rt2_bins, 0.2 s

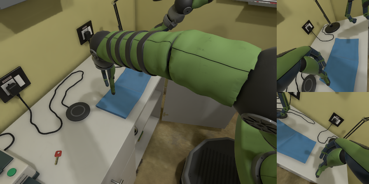R 629 -154 913, -8 0 -100, 100 0 -8, 40, tips 15 14 147, 23 68 144, 6 68 144. L 714 141 909, -6 6 -100, -74 67 9, 40, tips 15 -13 147, 23 -68 144, 6 -68 144. Camera 412 539 1379, 29 -63 -72, -91 -41 0

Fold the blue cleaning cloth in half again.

0 127 127 128 128 127 128 170 128 128 128 128 128 128 128 128 128 127 128 128 128 127 126 168 128 128 128 128 128 128 128 128 128
